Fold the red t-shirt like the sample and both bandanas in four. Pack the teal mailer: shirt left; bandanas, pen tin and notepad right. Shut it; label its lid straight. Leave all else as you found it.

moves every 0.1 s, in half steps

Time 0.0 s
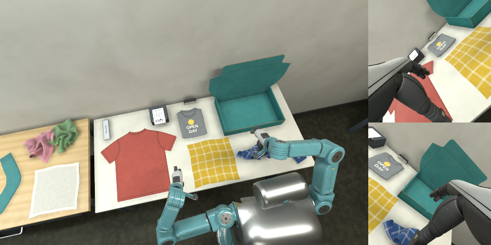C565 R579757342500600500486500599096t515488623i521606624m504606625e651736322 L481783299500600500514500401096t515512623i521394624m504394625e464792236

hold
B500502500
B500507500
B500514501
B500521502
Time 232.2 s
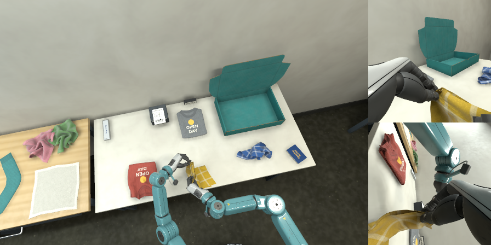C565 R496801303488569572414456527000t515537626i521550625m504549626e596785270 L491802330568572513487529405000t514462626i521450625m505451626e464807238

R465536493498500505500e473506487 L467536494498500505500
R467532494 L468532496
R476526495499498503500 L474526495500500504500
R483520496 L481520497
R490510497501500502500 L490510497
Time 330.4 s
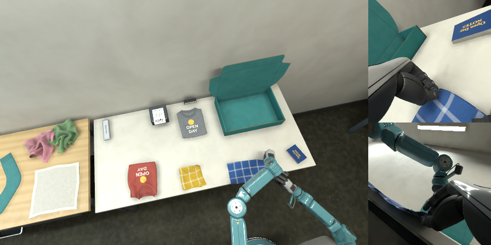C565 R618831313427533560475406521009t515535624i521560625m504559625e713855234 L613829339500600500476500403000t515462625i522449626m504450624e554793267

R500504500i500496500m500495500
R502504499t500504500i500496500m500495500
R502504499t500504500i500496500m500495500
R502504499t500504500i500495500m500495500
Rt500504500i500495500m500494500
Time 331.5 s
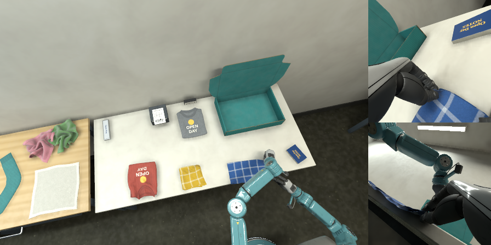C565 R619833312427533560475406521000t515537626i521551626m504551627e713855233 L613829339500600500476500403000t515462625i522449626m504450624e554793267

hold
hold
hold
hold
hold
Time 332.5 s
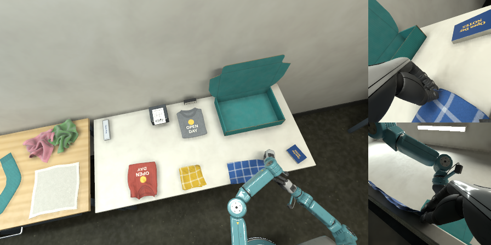C565 R619833312427533560475405521000t514537626i522550626m504551627e713855233 L613829339500600500476500403000t515462625i522449626m504450624e554793267

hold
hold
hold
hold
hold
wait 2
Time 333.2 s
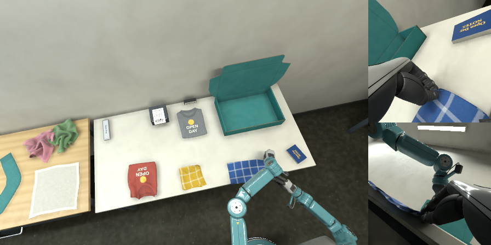C565 R619833312427533560475406521000t514537626i522550626m504552628e713855233 L613829339500600500476500403000t515462625i522449626m504450624e554793267

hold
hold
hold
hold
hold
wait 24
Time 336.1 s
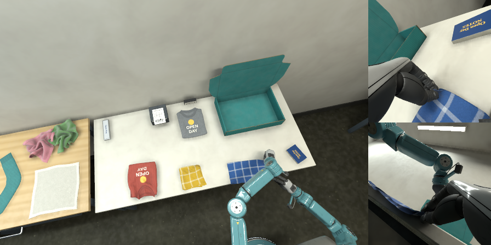C565 R619833312427533560475406521000t514537626i522550626m504552628e713855233 L613829339500600500476500403000t515462625i522449626m504450624e554793267

R500486500500500496500 L498486501500500496500e491488499
R498470501502500488500 L498472501502500488500e480478499
R496452500501500482500 L496458500501500482500e471478497
R494440502502502478500 L494448500503500480500
R491434504502502473500 L490442502504500477500
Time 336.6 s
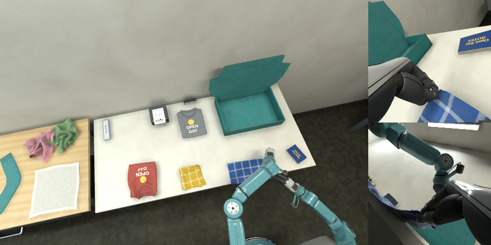C565 R618822313433542561461410520000t515537626i522550625m505549627e712853238 L613819339513599502477505403000t515462625i522449626m504450624e549789266

R489432504501502471500 L488440503505500474500
R485432506501502470500e477472576 L485442506505500474500
R483434507501502470500e474462584 L482442509505500474500
R482436509501502470500e473448588 L480442510505500474500
R483438511501504470500e474434590 L480444510503500475500
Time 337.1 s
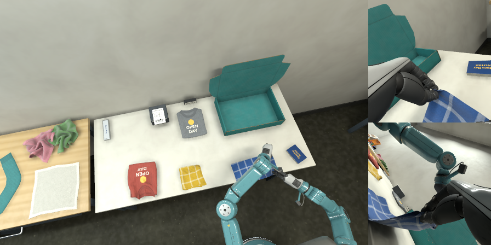C565 R615805315449558563438424520000t515537626i522550626m505549627e706844259 L609803342536593507479515403000t515462625i522449626m504450624e540788265

R487436512501504471500e474424586 L486442512504500477500
R492434512500504472500e473418578 L488442513505500476500
R493432514500502474500 L493438514505500476500
R494430513500502474500 L494436513504500479500
R497430514501504476500 L499436513503500481500
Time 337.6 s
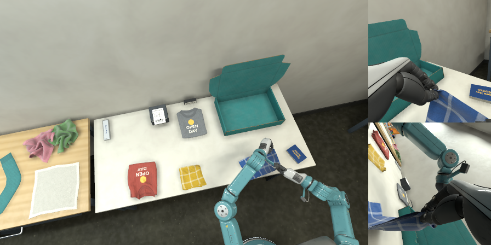C565 R613788319467569565422442522000t515538626i522550626m505549627e699822278 L608786345554584510483522404000t515462625i522449626m504450624e539786264

R497430514501504476500 L500436515503500481500
R495432515501504476500 L497436514504500479500
R496430512502504478500 L499436513505500481500
R502434510501502482500 L503438512502500484500
R508438510501500487500 L508442510502500488500
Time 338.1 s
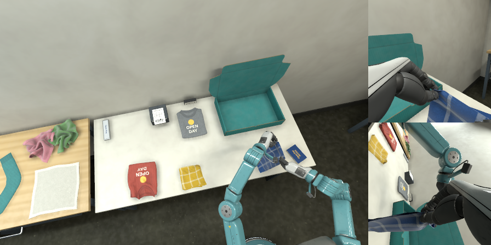C565 R614770322483573566413458524000t515538626i522550626m505549627e691800287 L608769349567573512487527405000t515462625i522449626m504450624e544779265

R512452508501500491500 L511454506503500492500
R509466505502500495500 L509466505502498495500
R505482502 L506482504500498496500
hold
hold
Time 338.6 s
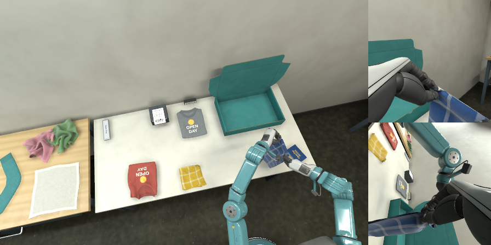C565 R615764323485573567411461524000t515538626i522550626m505549627e689792287 L610763350570570513488529405000t515462625i522449626m504450624e548775264

L498500501
hold
hold
hold
hold
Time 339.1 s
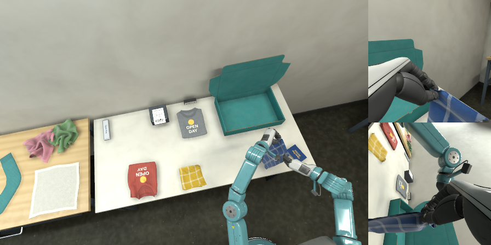C565 R615764323485573567411460524000t515538626i522550626m505549627e689792287 L610763350570570513488529405000t515462625i522449626m504450624e548775264

hold
hold
hold
hold
hold
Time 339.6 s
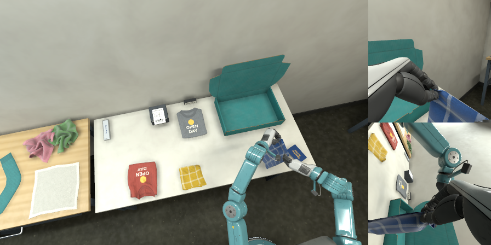C565 R615764323485573567411460524000t515538626i522550626m505549627e689792287 L610763350570570513488529405000t515462625i522449626m504450624e548775264

hold
hold
hold
R498500501
R491506499 L491506499
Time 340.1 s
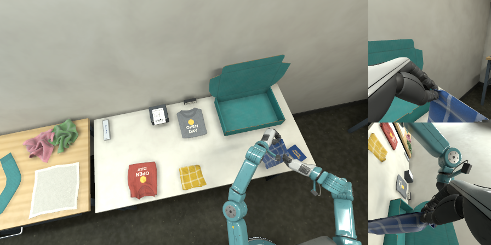C565 R615764323485573567411460524000t515538626i522550626m505549627e689792287 L610763350570570513488529405000t515462625i522449626m504450624e548775264

R482512499 L480512499
R469518497 L469520497
R460522497 L462522496e458520498
R455524495 L455526495e453522495
R452524493 L450526494
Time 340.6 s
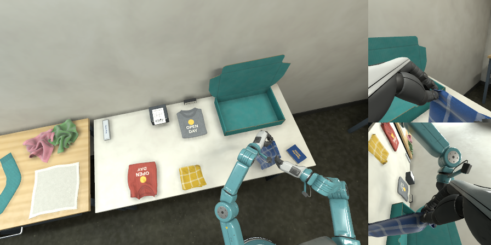C565 R605769322485573567411461524000t515538626i522550626m505549627e684794288 L600768349570571513489529405000t515462625i522449626m504450624e539780264

R450524494 L450526494
R450524494 L450524494
R450526494 L452526493
R452526493 L453528495
R455528495 L453530495
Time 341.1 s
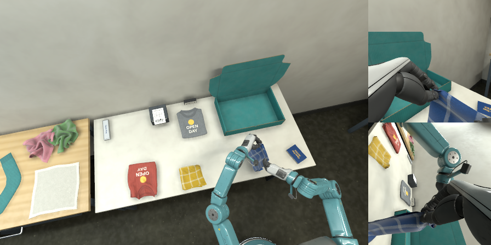C565 R592776321485573567411461524000t515538626i522550626m505549627e675797289 L587776347570570513489529405000t515462625i522449626m504450624e528787261

R455532495 L454532493
R457534494 L456532492
R456534492 L457532494
R456532492500500500500 L457534494
R457532494 L457534494
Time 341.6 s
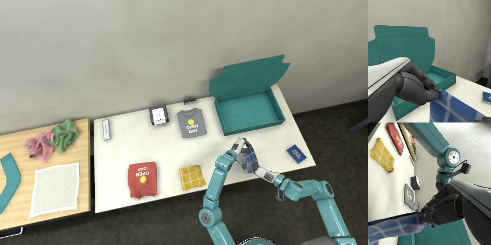C565 R580785319486573567411461524000t515538626i522550626m505549627e667801288 L575784345570570513489529405000t515462625i522449626m504450624e520795258

R457534494 L457534494499502503500
R458534493 L457534494e474516484
R458534493501500502500 L457536494e471518482
R457536494 L457536494
R457534494499500503500 L458534493
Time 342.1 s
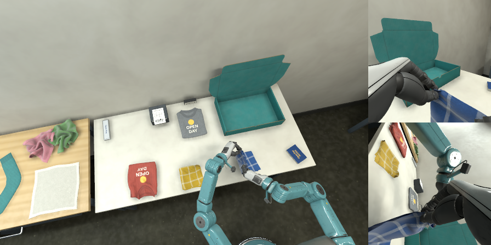C565 R569794317485573567412460524000t515538626i522550626m505549627e659806287 L564794344569571512487528405000t515462625i522449626m504450624e513800253

R458534493 L458534493499500503500
R458534491 L457534494
R456534492501500502500 L457534494
R456532492500500504500e480500493 L454532493499500503500
R456532492e486488497 L456532492500500504500
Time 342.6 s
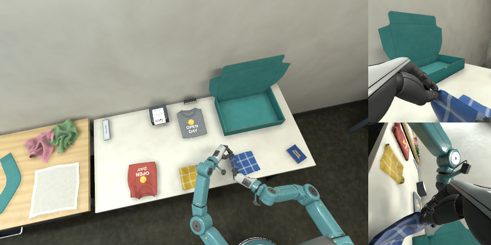C565 R557803315484573566413458525000t515538626i522550626m505549627e652809284 L552803342568573512487528405000t515462625i522449626m504450624e508805249

R458528493500500504500e484484498 L458530493
R458528493e481486497 L459528495499500503500
R468522496e486488497 L465522495499500503500
R477514496e490490497 L476516495
R488508496e496496500 L488508498
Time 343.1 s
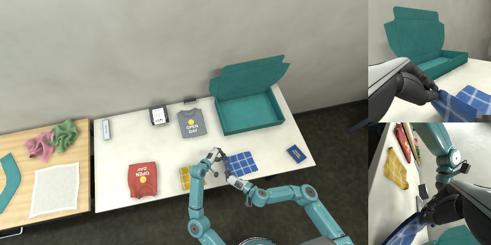C565 R548809314482573566413457524000t515538626i522550626m505549627e648805283 L543809340566574512486527405000t515462625i522449626m504450624e505808246

hold
hold
hold
hold
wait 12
R501500502501500502500
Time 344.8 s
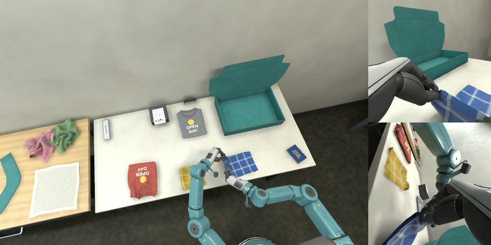C565 R548809314482573566413457524000t515538626i522550626m505549627e648805283 L543809340566574512486527405000t515462625i522449626m504450624e505808246

R508498503499500503500e515496505 L505498502499498503500
R519498503498500505500e525492509 L512498504500498504500
R530496505497498508500e540490514 L521496504499498507500
R538496508495498509500e546500514 L528496506499498509500
R543496511496498510500e549510510 L533496508497498510500
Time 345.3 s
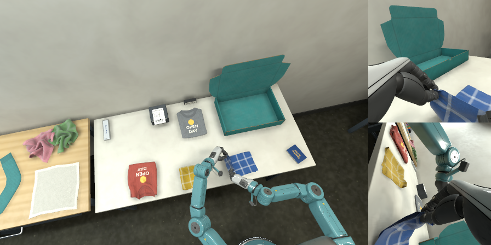C565 R555808315477573564416452525000t515538626i522550626m505549627e655804286 L548808341562578512487526404000t515462625i522449626m504450624e506806247

R543498511496498510500 L536498509497498510500
R546500512496500510500 L539500510498498512500
R545504510494500511500 L542502509498498512500
R545506510494498513500 L544504508498498512500
R545510510494498513500 L545506510498498512500
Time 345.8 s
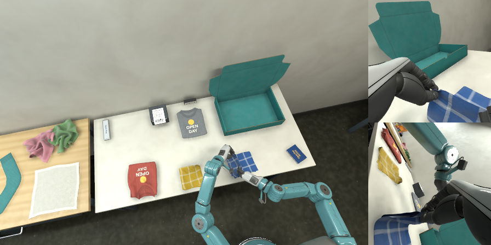C565 R567809318468573560421444526000t515538626i522550626m505549627e669810287 L558809344553584511486522403000t515462625i522449626m504450624e510803251

R545512510494498513500 L545510510498498512500
R543514511496500512500 L545512510496498512500
R543516511494500513500 L545512510496496512500
R543516511494498513500 L543512511498496512500
R543518511494498513500 L542516509498498512500
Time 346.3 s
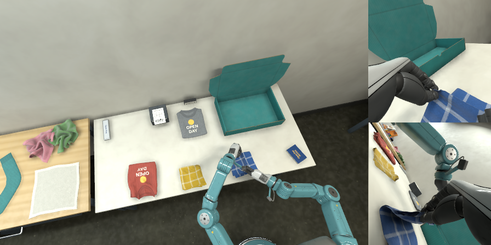C565 R578813320459571556428436528000t515538626i522550626m505549627e683818284 L570812347543590510486518403000t515462625i522449626m504450624e517801256

R541522511494498513500 L541518510496498512500
R539524510493498516500 L541522510497496514500e529484518
R539526510493498516500 L539524510497496514500
R536528509494498513500 L536526509497496514500
R534530510494498513500 L534528510496498512500
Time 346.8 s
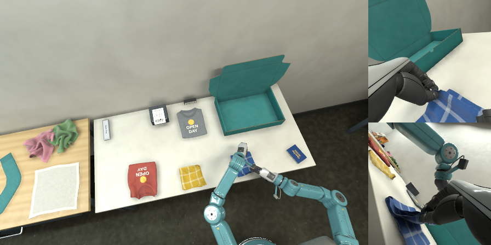C565 R588820323448568552436429530000t515538626i522550626m505549627e695826278 L580819349532595508487513402000t515462625i522449626m504450624e526798260

R530532510494500513500 L530530510498498512500
R527534508494500513500 L526530507498498512500
R520528507496498510500 L519526505497498510500
R514520503497498508500 L515518505499498507500
R507510501 L507510501
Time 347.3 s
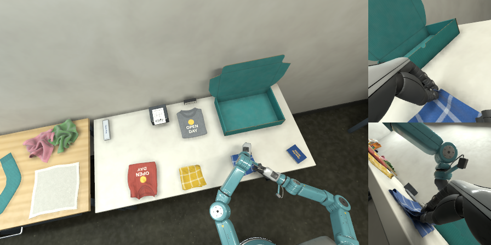C565 R593826324441565548443425533000t515538626i522550626m505549627e702832272 L585825351523597507488510401000t515462625i522449626m504450624e533799263

hold
hold
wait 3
R500502500 L501504504
R502504499 L502506506
R503506501 L504508505
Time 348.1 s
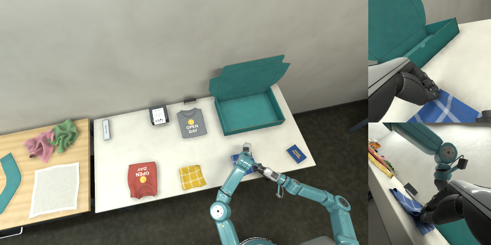C565 R594827325441565548443425533000t515538626i522550626m505549627e702832271 L585826351524597507488510401000t515462625i522449626m504450624e534799263

R503504501 L501508504
hold
hold
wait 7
R498498501t501514496i499494498m500496498
R496496501t501505498i500505501m499504499
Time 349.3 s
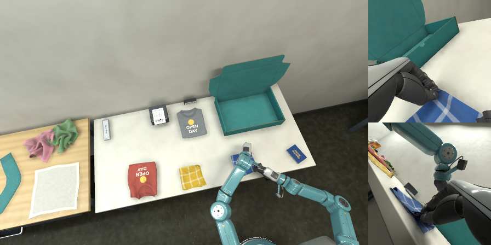C565 R594827325441565548443424532000t515538626i522550626m504549627e702832271 L586827351523597507488510401000t515462625i522449626m504450624e534800263

R496496501t501493498i500513500m499515500
R496496501t501488499i500517500m500517499
R497494503t500486499i499516500m500515500
R495494504t500491499i500510499m501507499
R494496502i500503499
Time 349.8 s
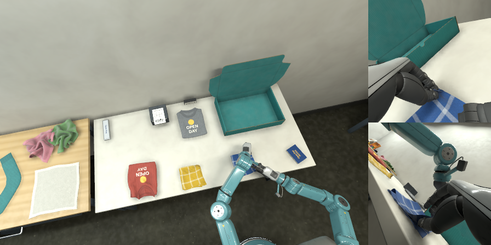C565 R593826326441565548443425533026t515526624i521568626m504567626e701832272 L586827352523597507488510401000t515461625i522449626m504450624e534800263

R496496501i500500499
R496496501
R500496500
R510498494t500500501
R525500488
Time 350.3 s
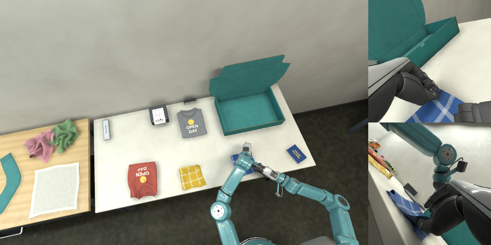C565 R593825325441565548443425532027t515525624i521568625m505568625e701831273 L586827352523597507488510401000t515461625i522449626m504450624e534800263

R537500481
R544496476
R546488475
R545474478
R537456481
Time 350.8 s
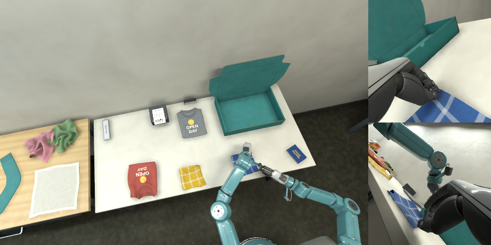C565 R604822319441565549443424532027t515525625i521568625m505568625e713829267 L586827351524597507488510401000t515461625i522449626m504450624e534800263

R529442486
R518434491
R511440496
R505462496
R502486499
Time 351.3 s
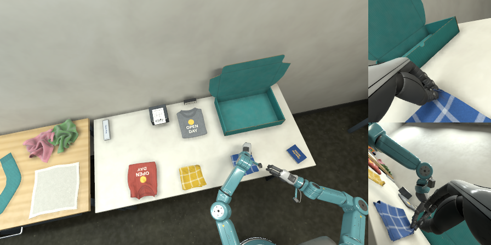C565 R609808317442565548443425533027t515525625i521568625m505568625e717819269 L586827351523597507488510401000t515461625i522449626m504450624e534800263

hold
hold
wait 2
Lt501496498i499502499m500496500
Lt501506499i500488501m500488501
Lt500513500i500482501m500486501
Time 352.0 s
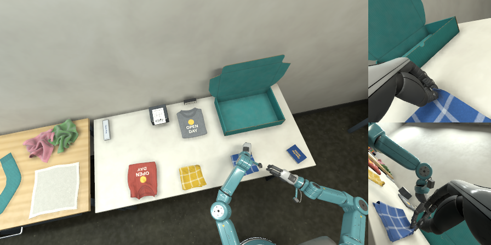C565 R609808317441565548443425533027t515525625i521568625m505568625e717819269 L586827351523597507488510401004t515463624i521445626m504443625e534800263

Lt500515501i500482500m500487501
Lt500511501i500489499m500490500
Lt500505500i500496499
hold
hold
hold
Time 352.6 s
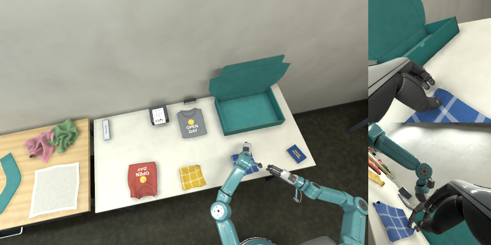C565 R609808317441565548443425533027t515525625i521568625m505568625e717819269 L586827351523597507488510401031t515476624i522430626m504431625e534800263

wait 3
L500498500
hold
L500496500
L500496500
L500492500
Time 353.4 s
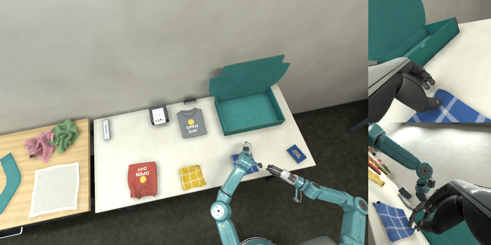C565 R609808317441565548443425533027t515525625i521568625m505568625e717819269 L586826351523597507488510401031t515476624i522430626m504431625e534799263

L500488500
L499474496
L494460490
L490444487
L488436486
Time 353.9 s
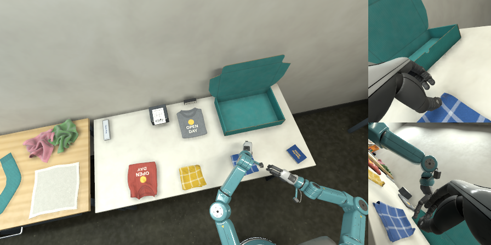C565 R609808317441565548443425533027t515525625i521568625m505568625e717819269 L584816349524597507488510401031t515476624i522430626m504431625e533795263

L488438486
L488448487
L495470493
L499488498
hold
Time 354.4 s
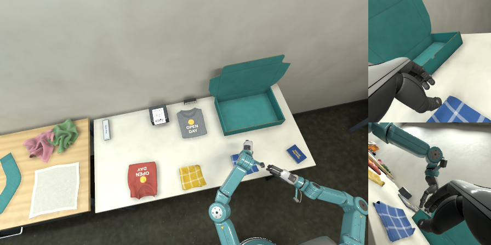C565 R609808317441565548443425533027t515525625i521568625m505568625e717819269 L582807347523597507488510401031t515476624i522430626m504431625e532790263

hold
B500501500
B500504500
B500509500
B500516500
B500522500
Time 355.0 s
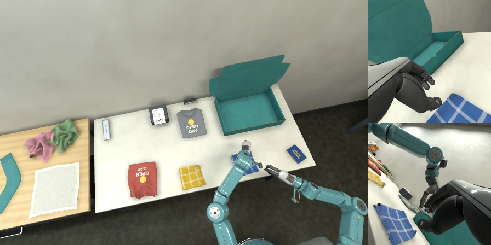C565 R605808316441565548443424533027t515525625i521568625m505568625e713819269 L579807347523597507488510401031t515476624i522430626m504431625e528790262

B500528500
B500535500
B500540499
B500545499
B499550500
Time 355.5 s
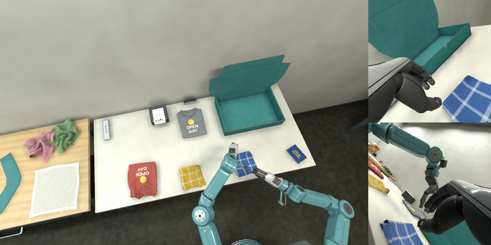C565 R586808313441565548443424533027t515525625i521568625m505568625e694819265 L559807343523597507488510401031t515476624i522430626m504431625e508790259

B499554500
B500558500
B500562500
B500565499
B500567499
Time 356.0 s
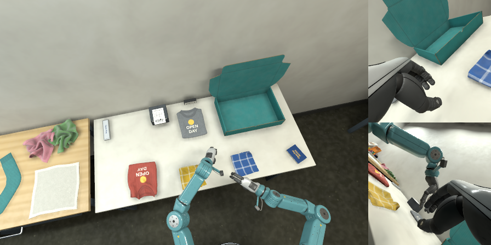C565 R553808306442565548443425533027t515525625i521568625m505568625e661819258 L527807337523597507488510401031t515476624i522430626m504431625e476790252

B500569500
B499570500
B499571500
B500571499
B500570499
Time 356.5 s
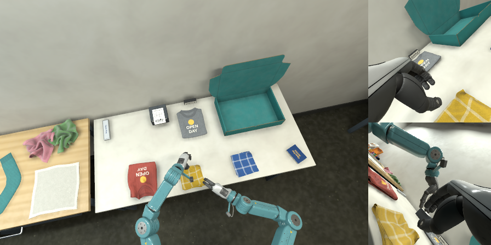C565 R514808299442565549443425533027t515525625i521568625m505568625e623819251 L488807329523597507487510401031t515476624i522430626m504431625e437790245

B500569500
B500567500
B500565499
B499562499
B499559500
